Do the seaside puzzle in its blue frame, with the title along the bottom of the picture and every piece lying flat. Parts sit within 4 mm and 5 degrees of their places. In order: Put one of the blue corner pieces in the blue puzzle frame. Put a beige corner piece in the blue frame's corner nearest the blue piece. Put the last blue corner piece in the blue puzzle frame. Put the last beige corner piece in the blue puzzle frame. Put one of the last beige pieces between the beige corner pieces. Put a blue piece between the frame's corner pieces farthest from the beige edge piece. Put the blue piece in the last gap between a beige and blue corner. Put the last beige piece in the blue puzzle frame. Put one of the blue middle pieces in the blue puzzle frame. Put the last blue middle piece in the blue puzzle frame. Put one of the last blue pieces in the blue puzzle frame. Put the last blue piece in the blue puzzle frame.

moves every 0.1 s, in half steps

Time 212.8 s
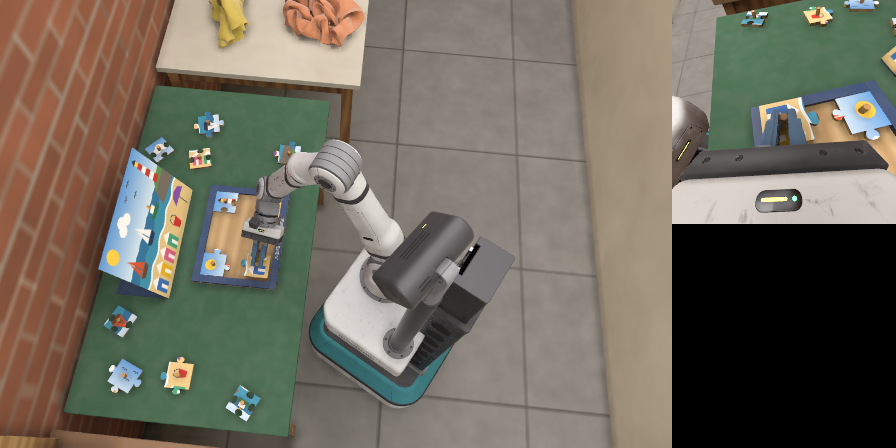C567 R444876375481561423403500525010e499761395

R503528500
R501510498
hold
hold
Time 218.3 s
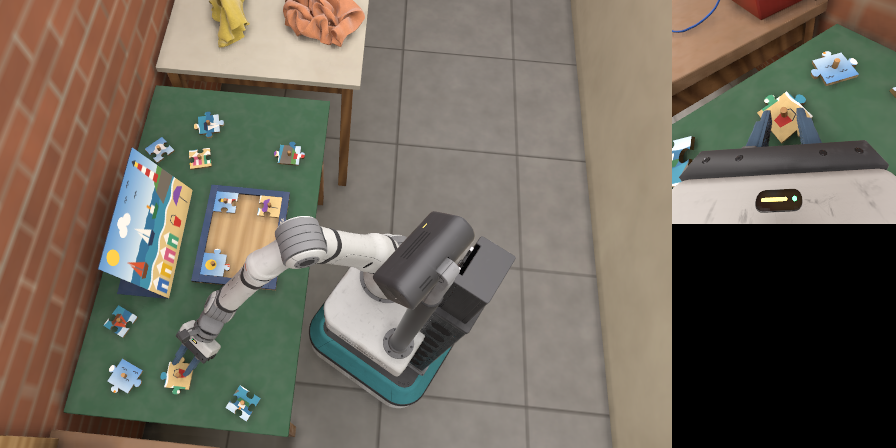C567 R394880301447561441425500566034e480771353

R481528479500500500466
R489518488
R495514494
hold
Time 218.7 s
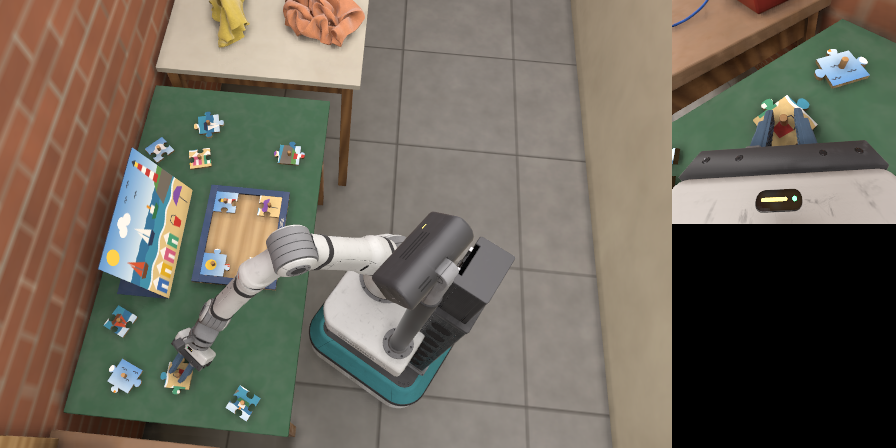C567 R391885297447561441425500566023e476775350

hold
hold
hold
hold
hold
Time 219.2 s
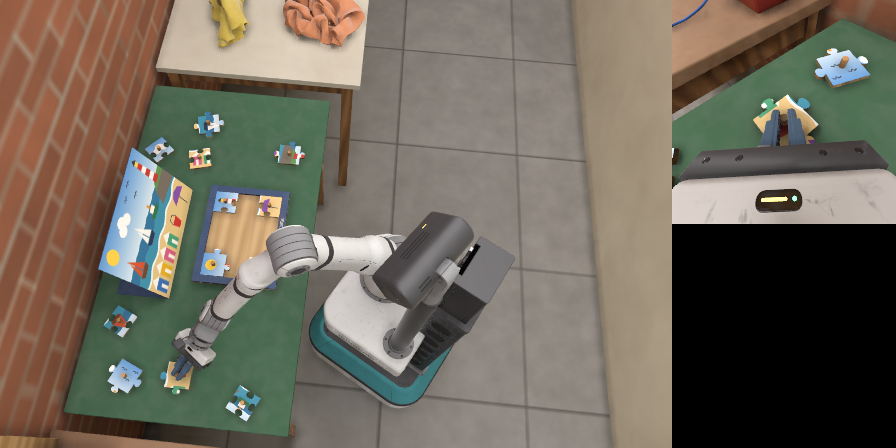C567 R391885297447561441425500567010e476775350

R500478500
R504454505
R515438530
R530440558
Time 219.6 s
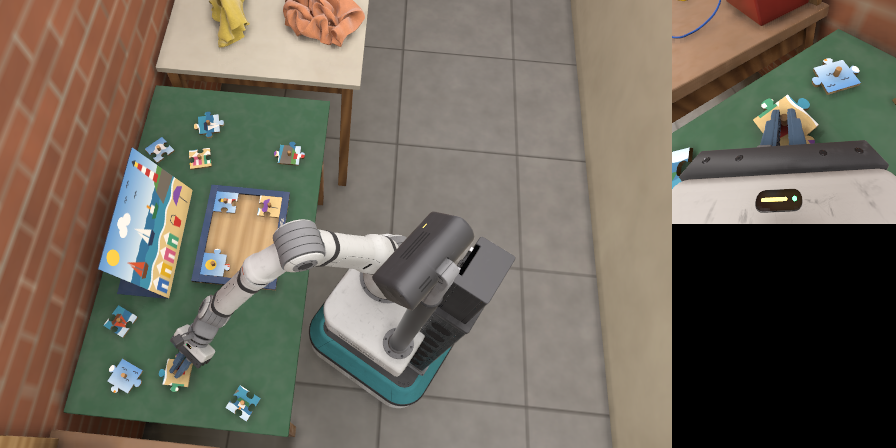C567 R393877300447561441425500566010e482770353

R540454582
R546472591500500500500
R548486595
R550492599
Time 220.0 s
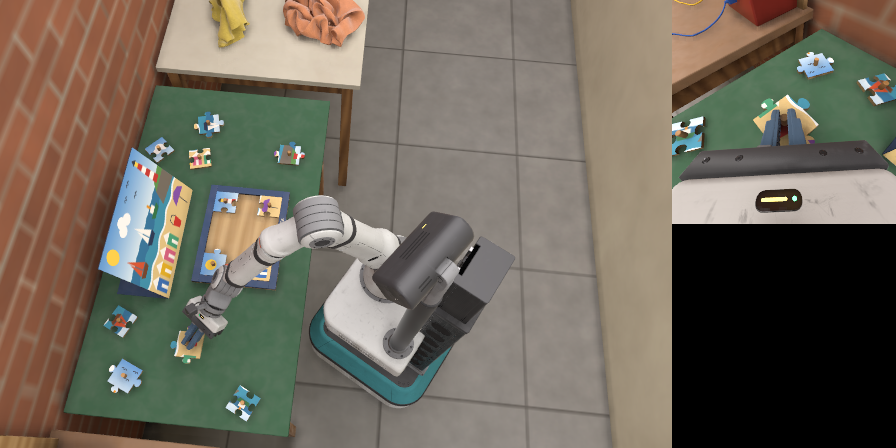C567 R402869318447560441425500567010e492762363

R550498599
R550500599
R550502599
R550502599
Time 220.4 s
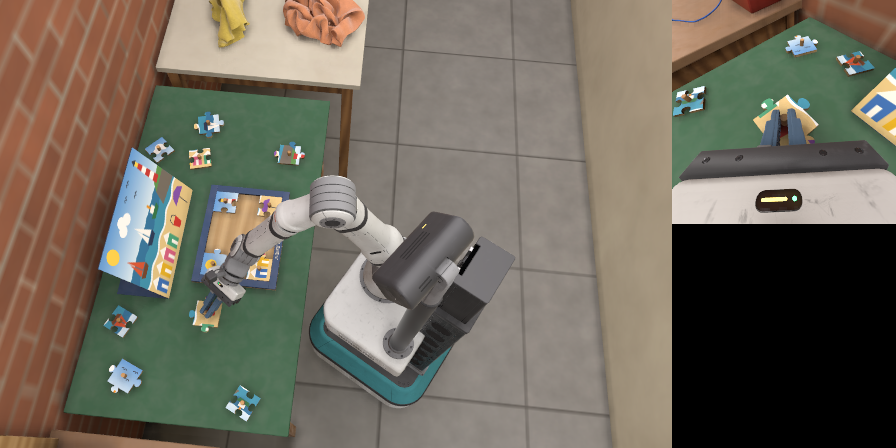C567 R412868340447560440425500567010e499758373

R550504599
R550504599
R549504600
R548504599501502498500
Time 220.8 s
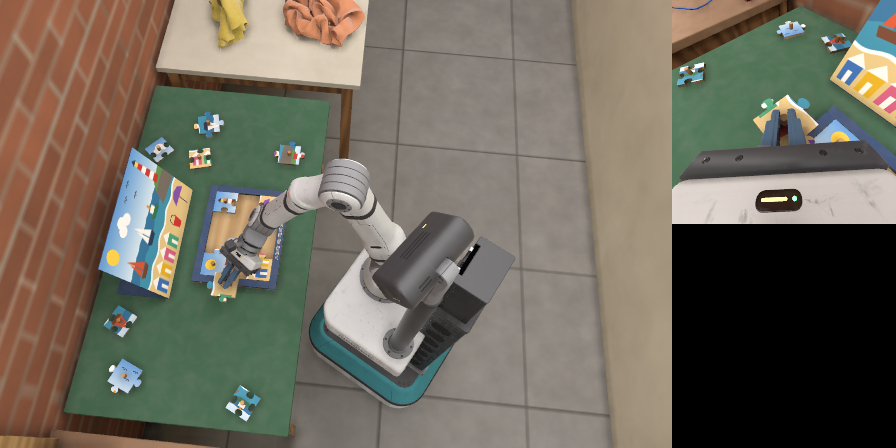C567 R423868361447560440425500567010e505756382

R549504598
R550504599
R549506600
R549508600
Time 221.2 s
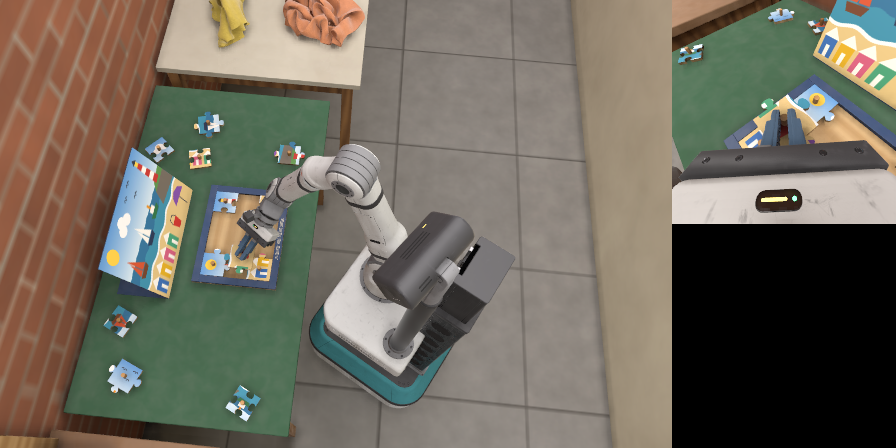C567 R433868382446560441426500567010e510756390

R550512599
R549516598
R547526597
R542536586
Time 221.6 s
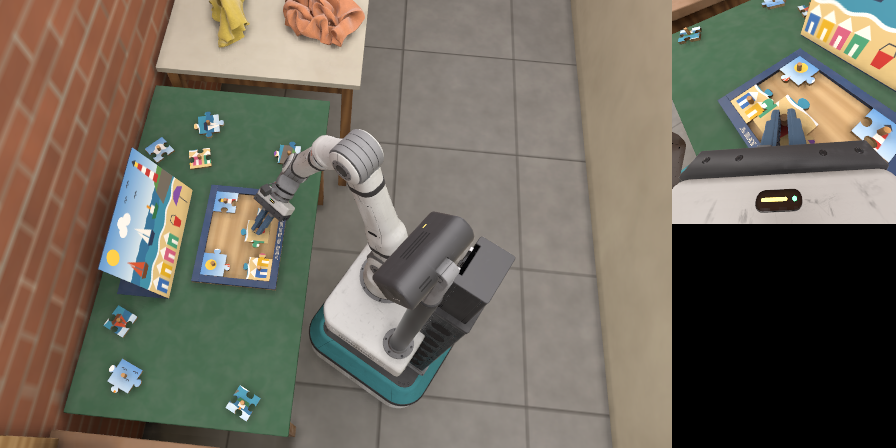C567 R443871402446560441426500567010e511758401

R527544553
R510542521
R499528504
R500512500
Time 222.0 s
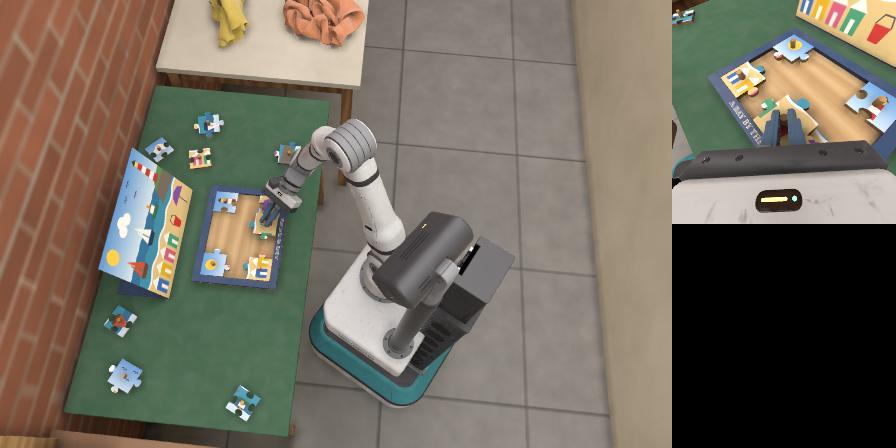C567 R447878409446560441426500567010e508762409

hold
hold
hold
R500506500
R500510500
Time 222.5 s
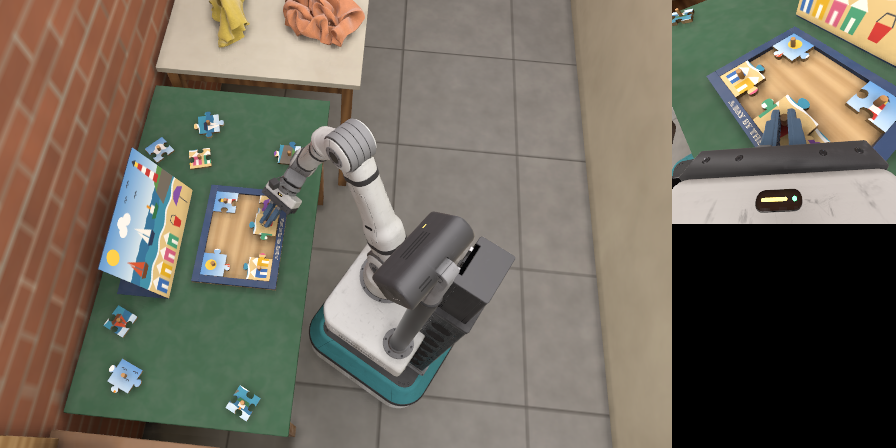C567 R447879409446560441426500567010e508762410

R500512500
R500512500
R500514500
R500514500
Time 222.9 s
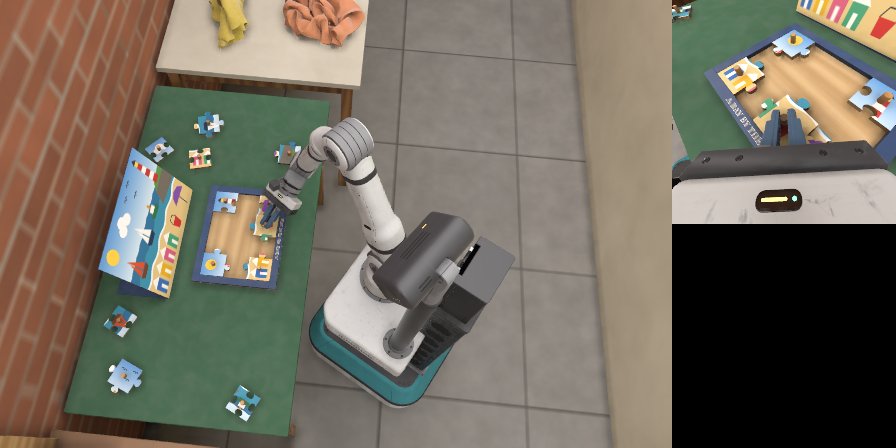C567 R447881409446560441426500567010e507763411

R500514500
R500512500
hold
R500502500
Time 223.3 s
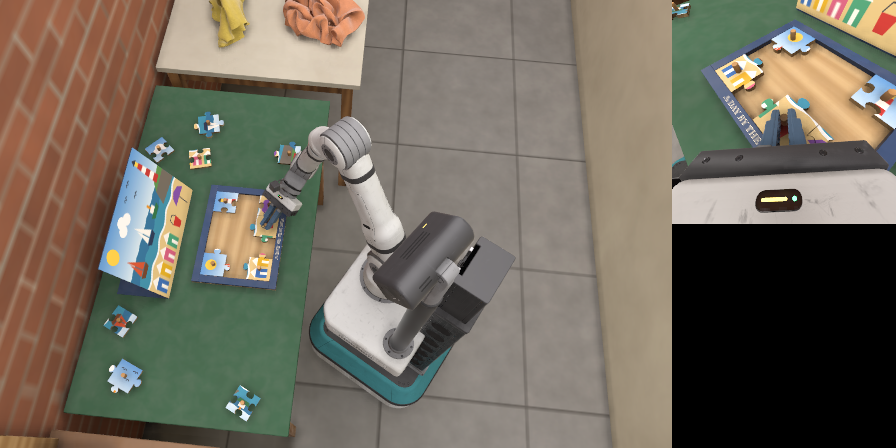C567 R447883409446560441426500567010e506764412

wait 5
R500502500500500500524
hold
hold
hold
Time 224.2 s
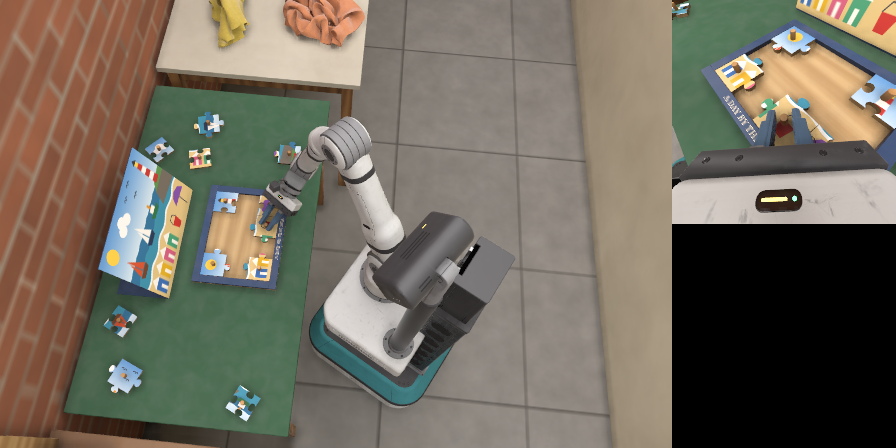C567 R447883409446560441426500567026e506764412

hold
hold
hold
hold
R500478500
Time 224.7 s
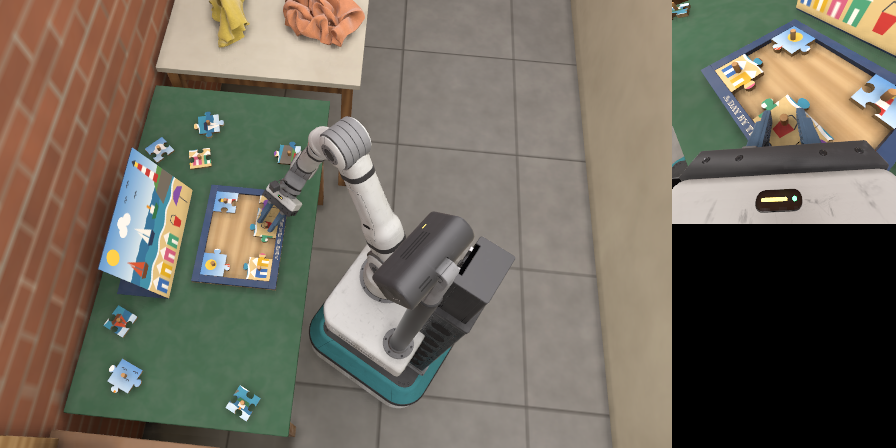C567 R447883409446560441426500567034e506764412

R501454496502502501500
R491442474505514496500
R479446453507526493500
R468460438509534491500
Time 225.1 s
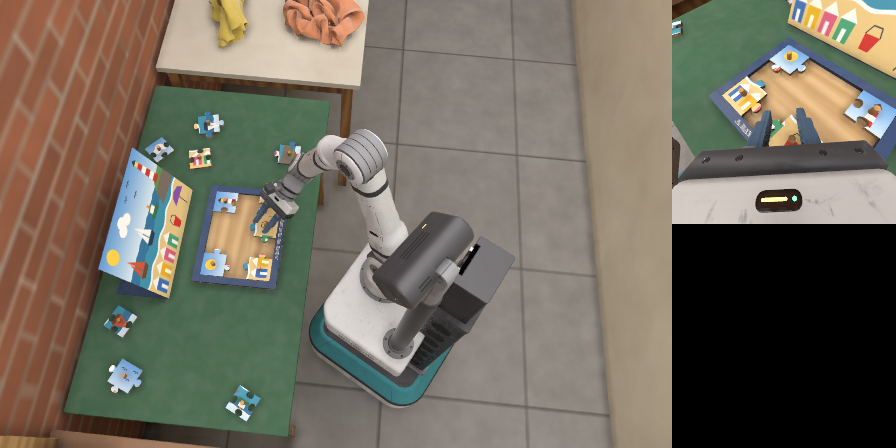C567 R444871403441564451435499576034e514756399

R464478436507536490500
R458490434507538490500
R453494435506538492500
R447496433504538491500
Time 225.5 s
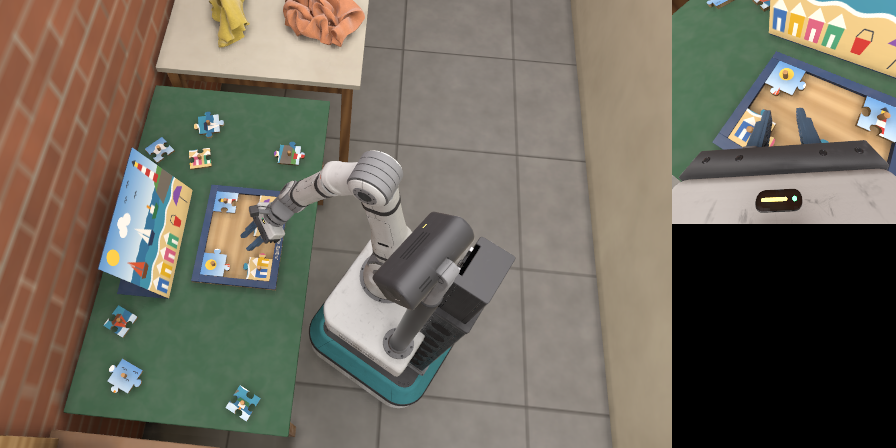C567 R434869389436571472459499591034e521752383

R441498434502538490500
R435498435502538490500
R431500435504538488500
R425502436502536487500
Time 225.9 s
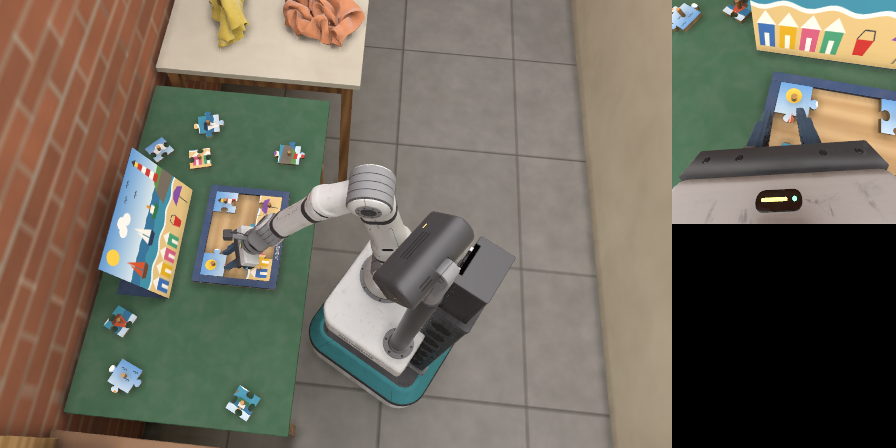C567 R420868374437577492486499599034e518751375

R421502435500536486500
R419502438500536486500
R417500437499534484500
R413500439497534483500
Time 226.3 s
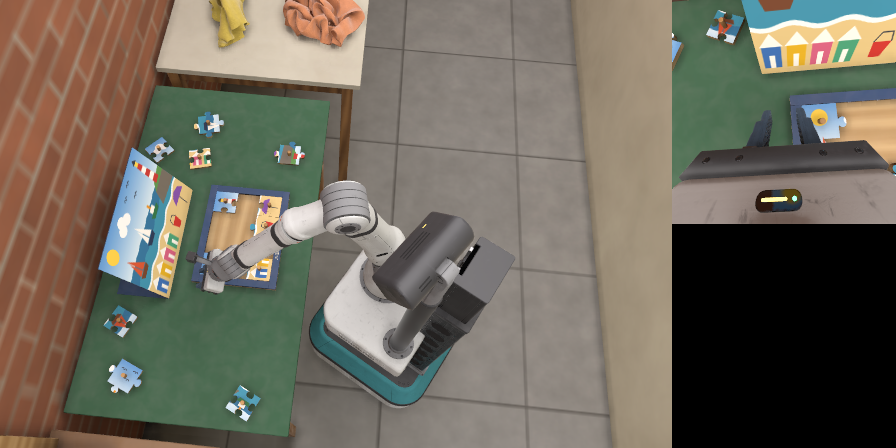C567 R403868361447584507512499599034e505756367

R412502441497532483500
R410504444496532485500
R409506446494532484500
R407506445493530485500
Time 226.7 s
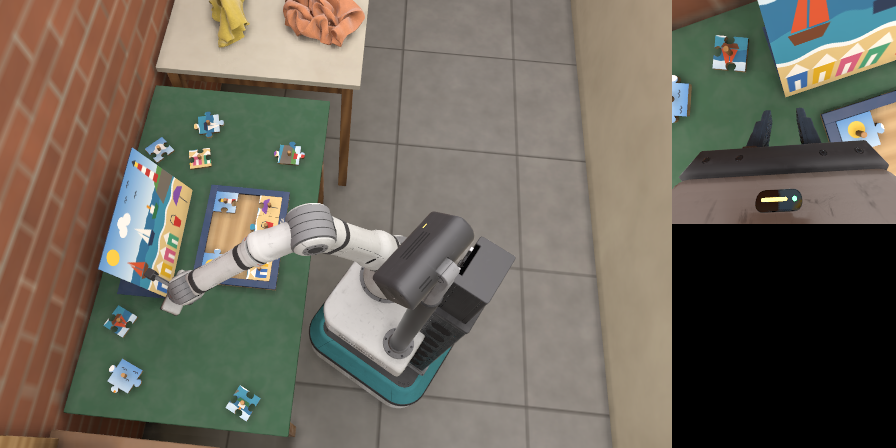C567 R384869349461591516535499594034e487766359

R406508446493528485500
R406508449494528488500
R404512452494528488500
R408518453492526490500
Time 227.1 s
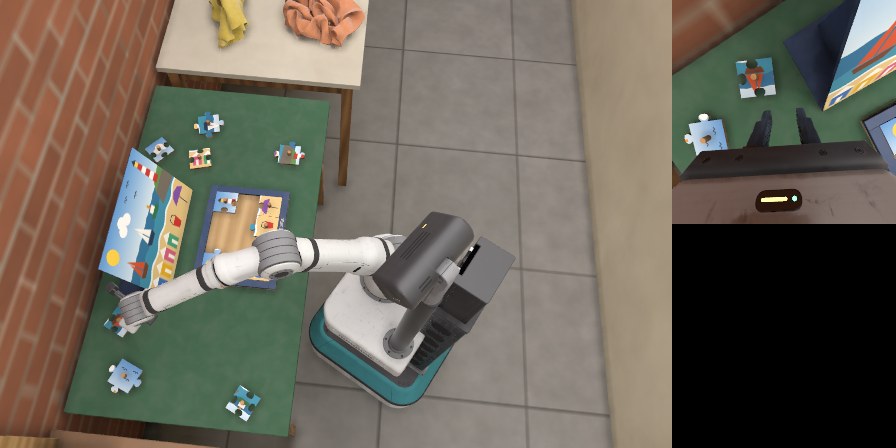C567 R364871337474595518554498584034e467784351

R414524459493522493500
R436528470495516497500
R461532482498510499500
R483524493
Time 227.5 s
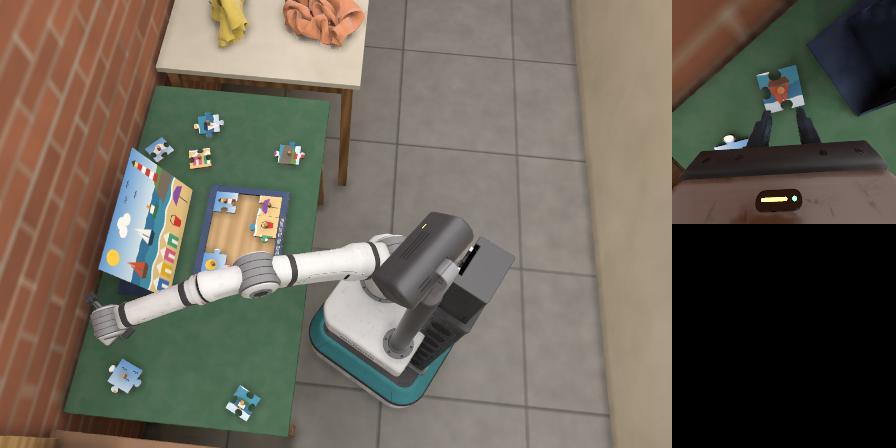C567 R352878331480596518563498578034e453806347

R494512498499502502500
hold
hold
R482516515
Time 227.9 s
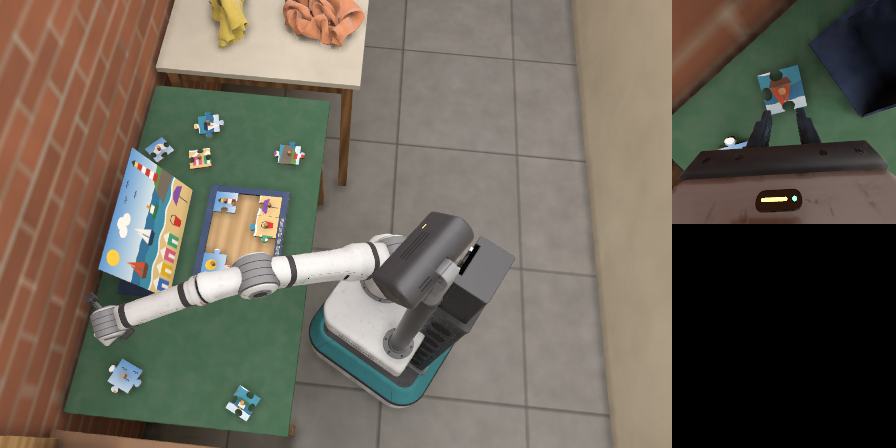C567 R352878332479596518563499578034e453808347

R468530529
R467538530
R476528520500500500466
R486518510
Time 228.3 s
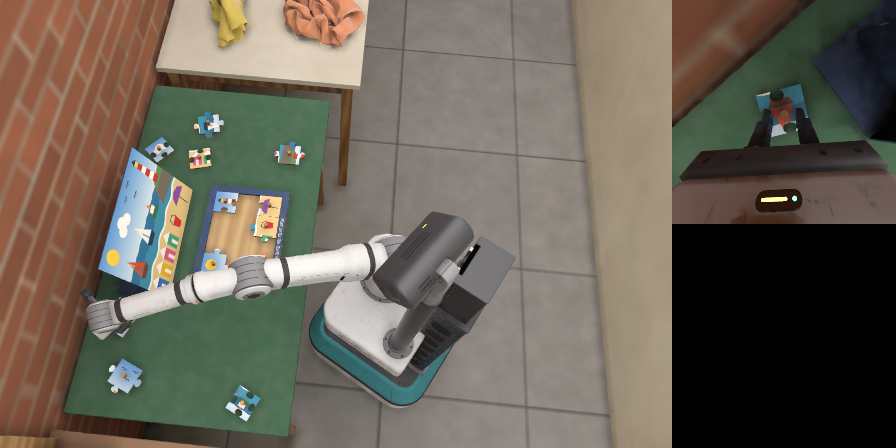C567 R346885337480596518563499578027e448818349

R492514504
R497506500
hold
hold
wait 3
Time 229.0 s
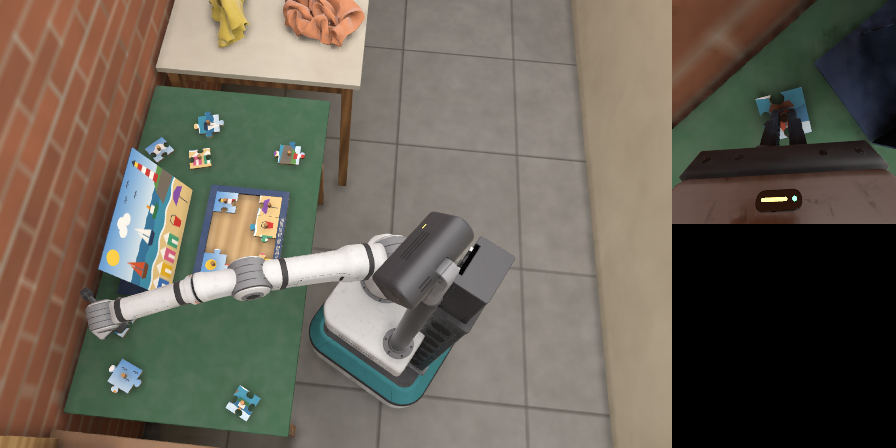C567 R345886337480596518563499578010e447821349

R500480500
R504456498500502500500
R516440484500514500500
R529442469500528500500
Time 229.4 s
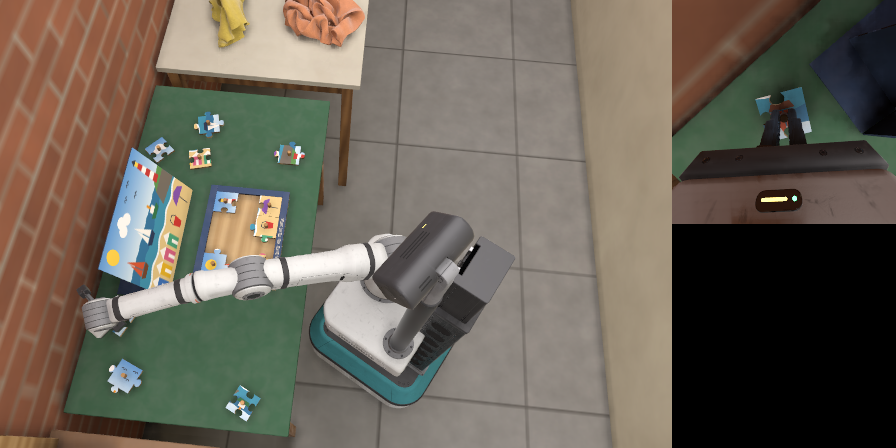C567 R346878336480596518566499575010e448818348

R538456463500536500500
R543474467500538500500
R543486474500538500500
R541490480501538498500
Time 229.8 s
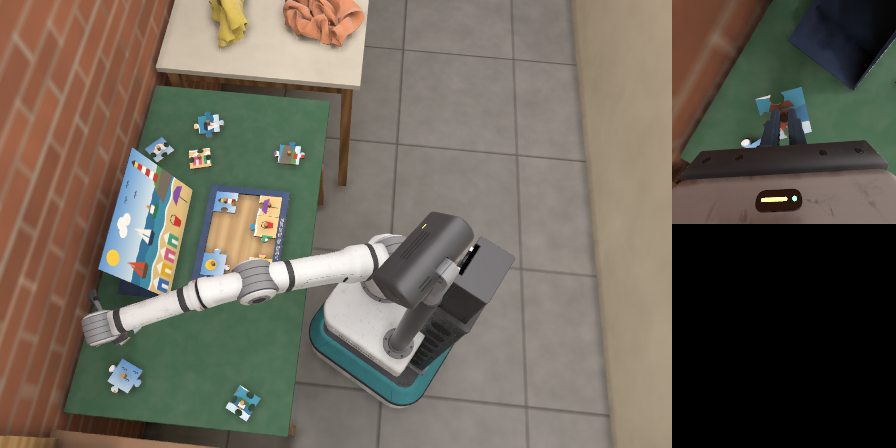C567 R355871329485596523584500554010e452811344

R544492487501538498500
R543496491500538500500
R544496497500538500500
R545498502498538499500
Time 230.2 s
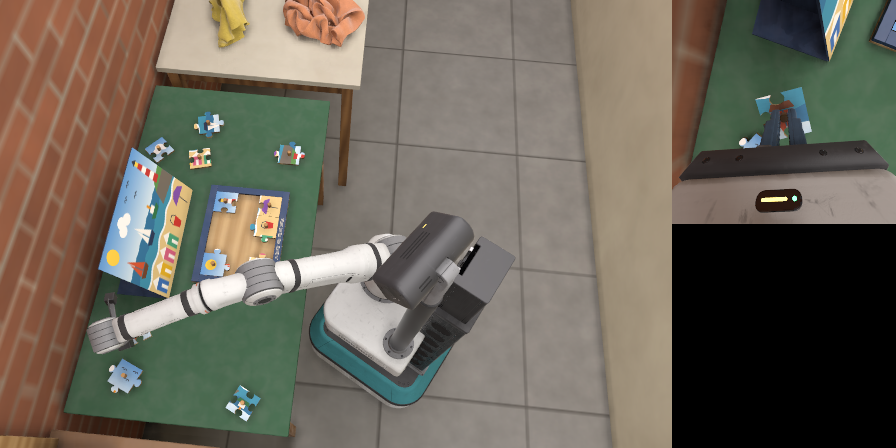C567 R364869327493596527596500528010e456805342

R545500509498540499500
R544496514500540500500
R545498517501538498500
R545500519501538498500
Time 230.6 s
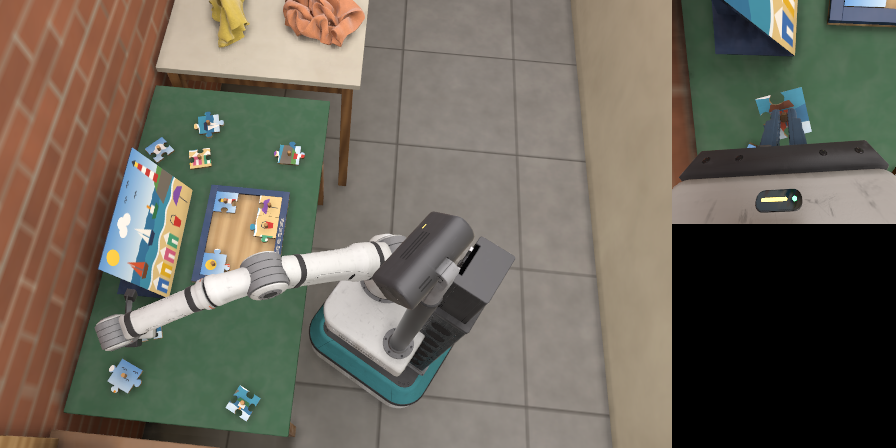C567 R373869330501596527600499500010e460797344

R544500524500538500500
R545500527500538500500
R545502529498538499500
R543502533498538499500
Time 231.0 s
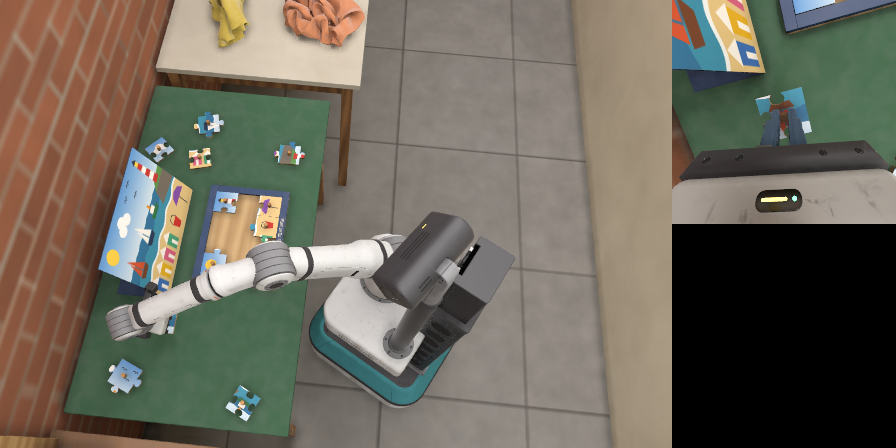C567 R383869335508596526596499472010e464789348

R542500537500538500500
R544500535500538500500
R544502538501540498500
R543502540501540498500
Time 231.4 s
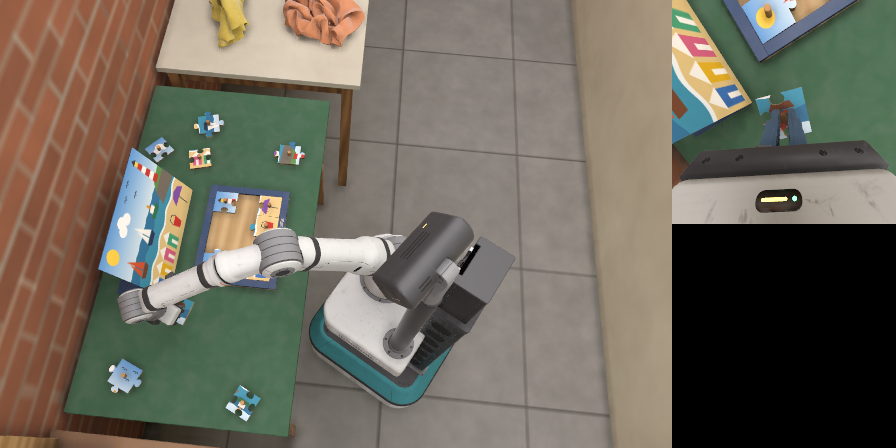C567 R392869343516596522584499445010e468782353

R543502540498538499500
R543500543500538500500
R542500544500538500500
R541502543500538500500
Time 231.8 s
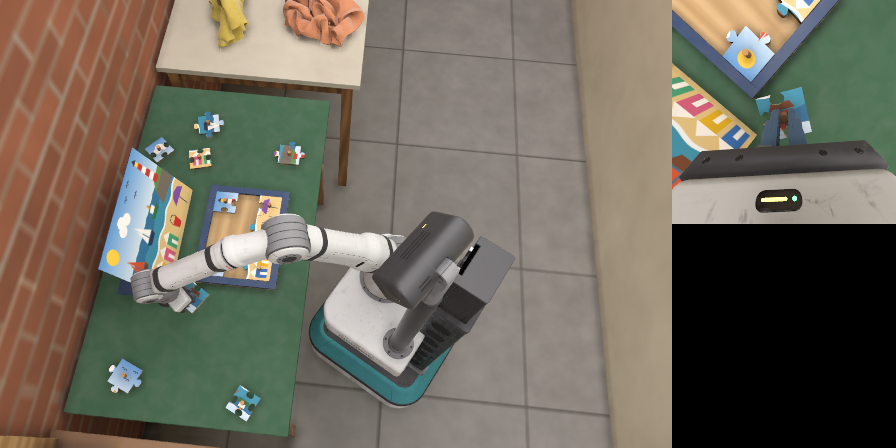C567 R401869352521596517565499424010e473776359

R542502541498538499500
R542502541498538499500
R539502542500538500500
R538504539501538498500
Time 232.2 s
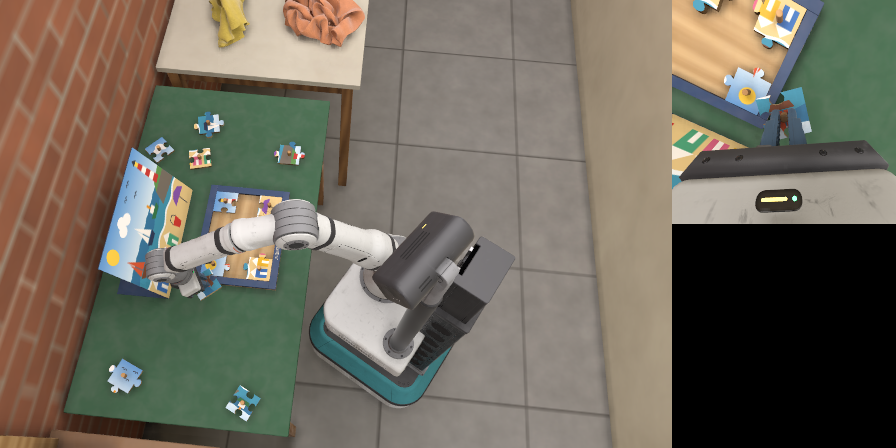C567 R410869361525596509540498409010e478771365

R538504539501538498500
R537504538500538500500
R538504536500538500500
R538508534500538500500
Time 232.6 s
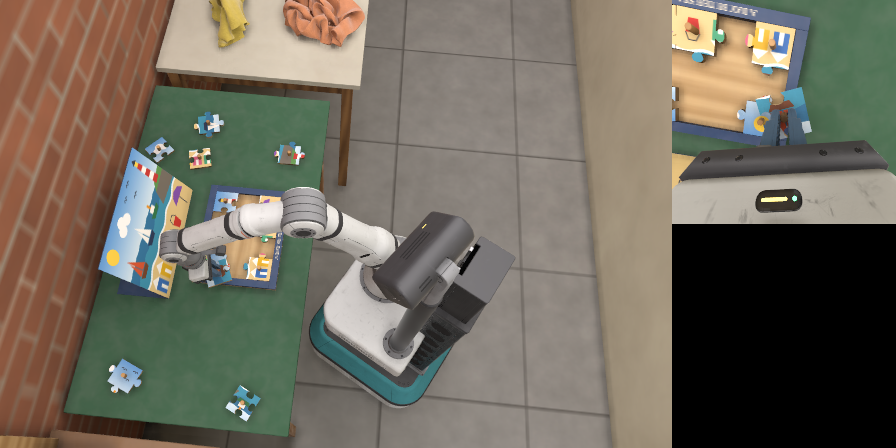C567 R418870370527596502513499401010e483767370

R534510531500538500500
R534512529500538500500
R532520525500538500500
R529530521500536500500
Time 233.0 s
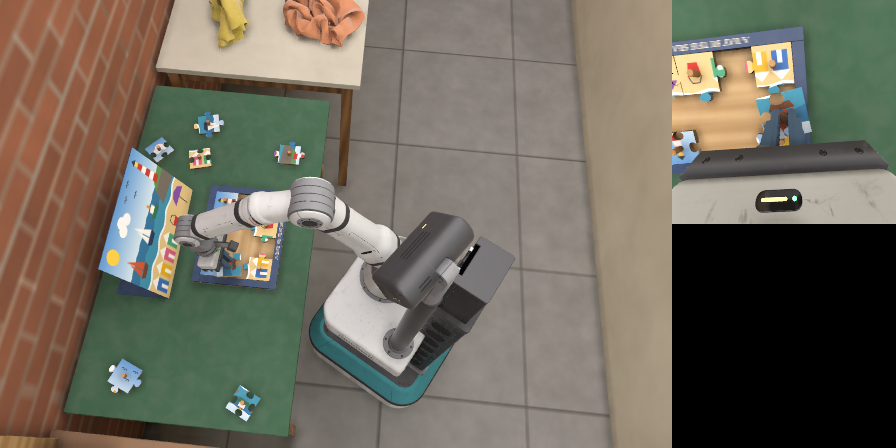C567 R425872376527596494484499401010e487764375

R519538511500522500500
R507540505500508500500
R500526500500502500500
R500510500
